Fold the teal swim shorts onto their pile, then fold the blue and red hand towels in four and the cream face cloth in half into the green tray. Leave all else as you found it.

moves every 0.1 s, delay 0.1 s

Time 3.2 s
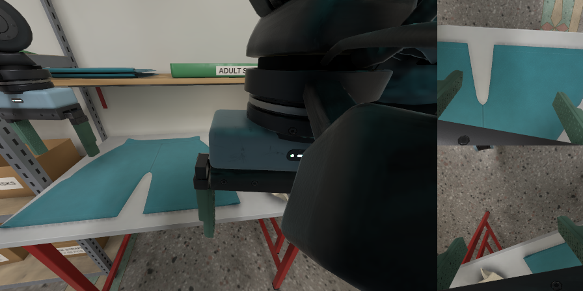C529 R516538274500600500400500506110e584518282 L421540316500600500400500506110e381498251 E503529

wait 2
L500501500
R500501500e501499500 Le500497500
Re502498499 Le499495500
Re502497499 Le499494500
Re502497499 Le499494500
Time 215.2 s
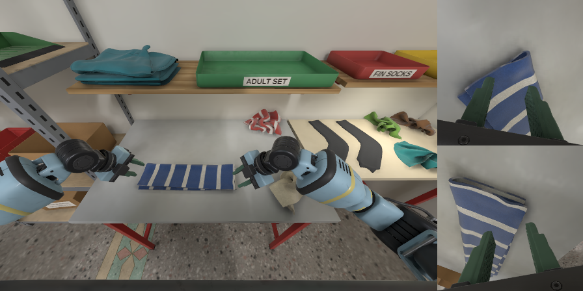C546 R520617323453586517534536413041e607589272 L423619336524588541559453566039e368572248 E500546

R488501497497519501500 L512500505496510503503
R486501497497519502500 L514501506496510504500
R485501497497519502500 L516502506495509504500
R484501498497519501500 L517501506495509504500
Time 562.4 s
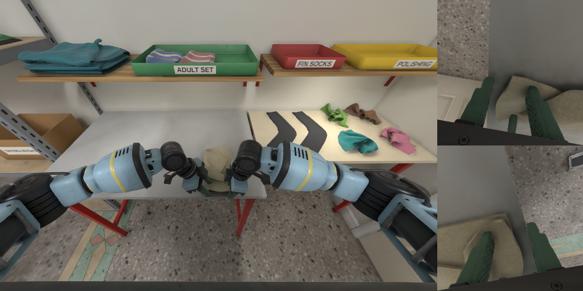C546 R514630319480598502494501400041e595576287 L494629319547588498505500600040e401576283 E500546

hold
R501503495499498500500 L501502494500499500500
R501503491500497500500 L501502489501498500500
R501503489501498499500 L501502487501498500500
R501503489501498499500 L501502487501497500500
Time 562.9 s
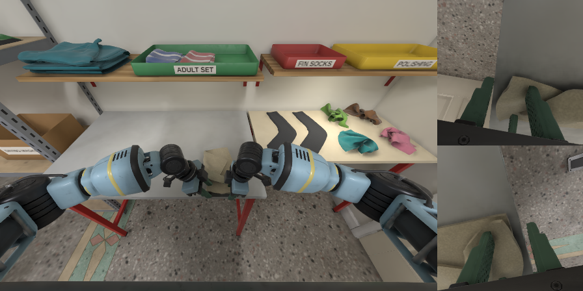C546 R514630316480598503497502400041e596576287 L494630317547588500503498600040e400576282 E500546

R501503490500497500500 L500502488501497500500
R501503491501496500500 L500502489502497500500
R501504492504497500500 L500503490504497501500
R501504493506498500500e506499498 L500503491506498501500
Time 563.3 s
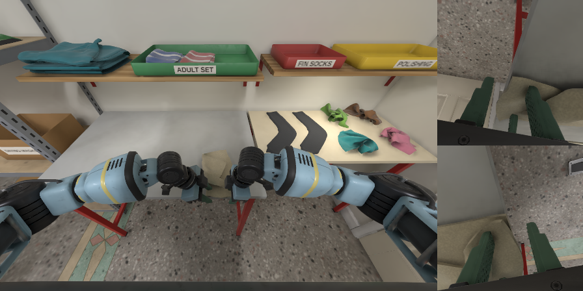C546 R514630313481598505501506400041e597576286 L494630312547588506499494600040e397577280 E500546

R501504494509498500500 L500503493509498500500
R500505495512498500500 L500504494512498500500
R500505496513499501500 L501504495514499501500e496505493
R500505497514499501500 L501504495514499501500
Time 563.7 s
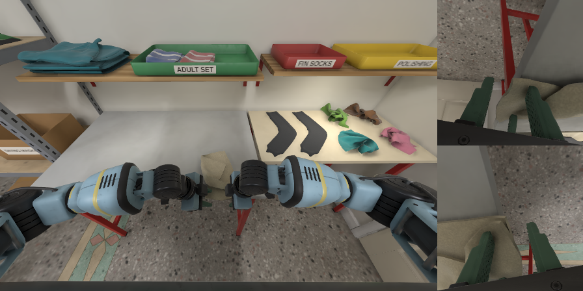C546 R514631311480596520504522402041e600577284 L494630310546586521496479598040e395579277 E500546

R500505498514499500500 L500504497514499501500
R500505498514499500500 L500505498514500501500
R500504499514500501500 L500504499514500501500
R500504499514500501500 L500504499514500501500
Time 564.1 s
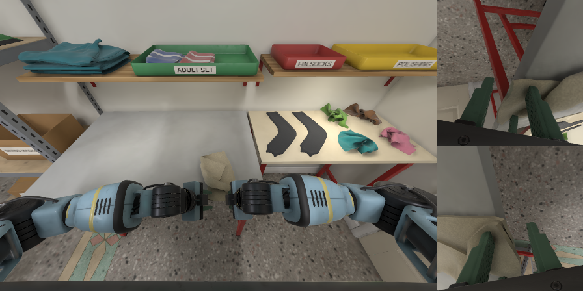C546 R514632311479589541505542410041e602580282 L494632309545580539496458591040e394583274 E500546

R500504499513500501500 L500504499514500501500
R500504500513500501500 L500503499513500501500
R500503500512500501500 L500503499512500500500
R500503500512500501500 L500503500512500500500
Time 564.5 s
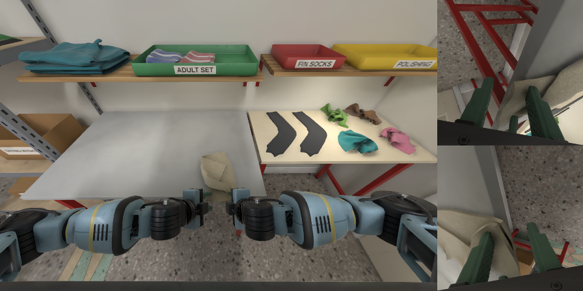C546 R514633311478579558504560420041e603584278 L494633309544571555496440580040e394588269 E500546

R500503500511500500500 L500503501512500501500
R500503501510500500500 L500503501511500501500
R500503502510500501500 L500503501509500501500e501507494
R500502502509500501500 L500503501508500500500
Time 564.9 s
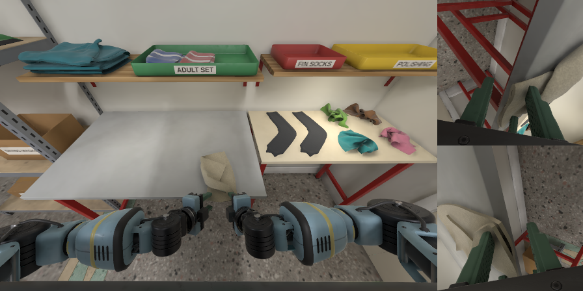C546 R514634311477568570504572431041e603588275 L494633310544561566497427569040e394593265 E500546

R500502501505500500500 L500502501505500500500
hold
hold
hold
R500500501500500500493 L500500500500500500494
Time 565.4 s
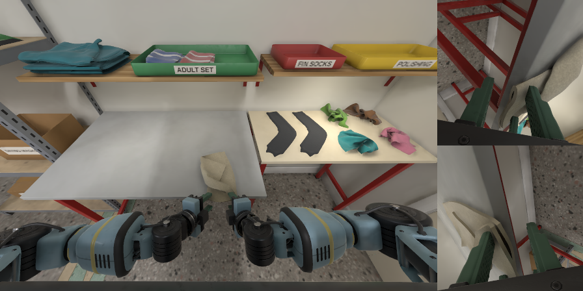C546 R514634311477563574503577436041e603590274 L494634310543557570497423564040e394594263 E500546

R500499501500500500487 L500499501500500500487
R500499500 L500498501
R500500499499500500493 L500500500499500500494
R500499500 L500499500
